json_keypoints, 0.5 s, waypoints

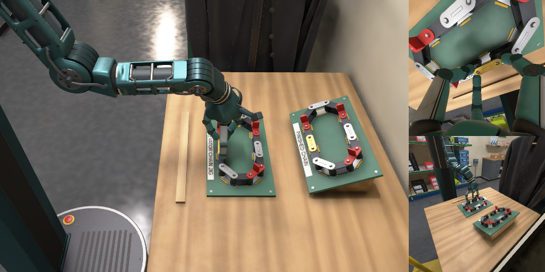R 538 6 61, 1 2 -100, -89 -45 -2, 43, tips 0 -14 152, 51 30 152, -14 8 153. Base. Camera 453 -681 752, 4 71 -70, 100 -5 1
{"arm": {"points": [537.1, 2.7, 181.0, 565.6, 19.8, 61.6, 509.8, -8.7, 60.6], "thumb": [0.0, -13.6, 152.5], "index": [51.4, 29.7, 152.2], "middle": [-13.8, 8.0, 153.2]}, "base": [0.0, 0.0, 0.000]}

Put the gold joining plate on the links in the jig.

{"arm": {"points": [537.7, 2.2, 178.9, 559.5, 16.1, 59.3, 517.2, -6.0, 58.5], "thumb": [0.0, -10.6, 151.2], "index": [47.9, 28.0, 152.4], "middle": [-10.5, 6.1, 151.9]}}
